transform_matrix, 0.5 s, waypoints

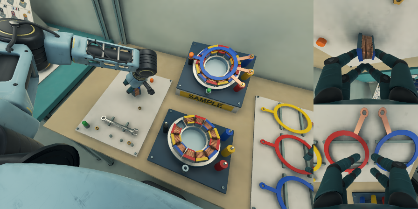R 388 -395 966, 0 0 -100, -100 0 0, 21, tips 19 -19 131, 19 19 131, -19 18 131, -19 -19 131. L 490 295 939, 19 46 -87, -92 39 0, 27, tips 19 22 130, 19 -21 131, -19 -6 131, -19 3 131. Base. Camera 119 26 1447, 51 21 -83, 38 -93 0
right matrix: -0.005 -1.000 0.002 0.388 -1.000 0.005 -0.001 -0.395 0.000 -0.002 -1.000 0.966; gripper: 0.021; thumb: 0.019 -0.019 0.131; index: 0.019 0.019 0.131; middle: -0.019 0.018 0.131; ring: -0.019 -0.019 0.131
left matrix: -0.340 -0.920 0.194 0.490 -0.798 0.392 0.459 0.295 -0.498 0.001 -0.867 0.939; gripper: 0.027; thumb: 0.019 0.022 0.130; index: 0.019 -0.021 0.131; middle: -0.019 -0.006 0.131; ring: -0.019 0.003 0.131
base: 0.000 0.000 0.000

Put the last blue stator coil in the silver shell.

right matrix: -0.005 -1.000 0.002 0.388 -1.000 0.005 -0.001 -0.395 0.001 -0.002 -1.000 0.966; thumb: 0.019 -0.018 0.131; middle: -0.019 0.018 0.132
left matrix: -0.339 -0.920 0.195 0.490 -0.798 0.391 0.459 0.295 -0.498 0.000 -0.867 0.960; gripper: 0.012; thumb: 0.019 -0.003 0.119; index: 0.019 0.017 0.109; middle: -0.019 0.027 0.104; ring: -0.019 -0.031 0.103
